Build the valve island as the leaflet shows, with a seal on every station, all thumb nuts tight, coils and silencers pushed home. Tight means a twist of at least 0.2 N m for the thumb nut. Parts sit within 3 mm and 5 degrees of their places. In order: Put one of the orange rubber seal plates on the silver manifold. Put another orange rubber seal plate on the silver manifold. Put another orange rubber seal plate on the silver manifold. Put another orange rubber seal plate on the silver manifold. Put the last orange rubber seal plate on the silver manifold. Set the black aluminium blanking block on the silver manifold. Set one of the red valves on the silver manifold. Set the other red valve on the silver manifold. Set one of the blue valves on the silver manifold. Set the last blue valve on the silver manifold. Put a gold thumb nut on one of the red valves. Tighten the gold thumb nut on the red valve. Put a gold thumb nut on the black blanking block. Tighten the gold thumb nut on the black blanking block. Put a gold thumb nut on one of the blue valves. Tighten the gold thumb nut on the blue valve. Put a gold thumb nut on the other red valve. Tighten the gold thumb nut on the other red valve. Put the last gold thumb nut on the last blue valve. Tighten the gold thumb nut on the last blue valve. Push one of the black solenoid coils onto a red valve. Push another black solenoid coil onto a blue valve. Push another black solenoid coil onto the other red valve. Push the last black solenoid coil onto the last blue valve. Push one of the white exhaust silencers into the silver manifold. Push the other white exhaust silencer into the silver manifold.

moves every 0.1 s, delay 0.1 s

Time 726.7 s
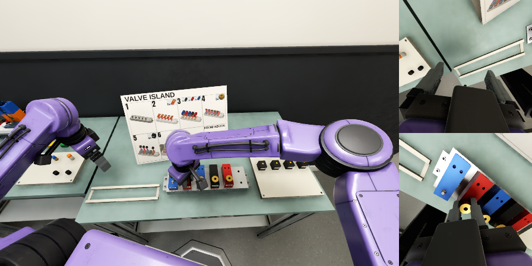C549 R485634311500600501581499559023e562553290 L406616322500600501583501444091e368592254 E514549

R498499499500571500500
R499499499500572500500e485472490
R499499499500572500500
R499499499500571500500e483473487
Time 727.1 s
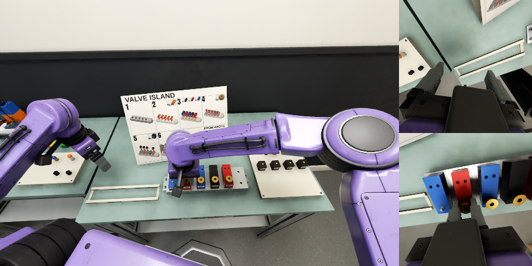C549 R485634311501600501600499494023e558546288 L406617322500600501583501444091e368593254 E514549

R499498499500571500500
R499499499500571500500e480475485
R499499499500570500500
R499499499500560500500e481480485
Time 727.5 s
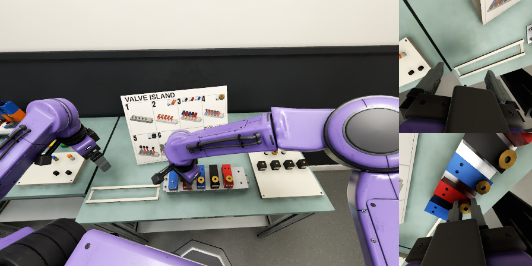C549 R486634310501600499566499425023e552537284 L406616322500600501583501444091e368593254 E514549

R500499499500548500500
R500499499501530500500
hold
R500499499500506500500
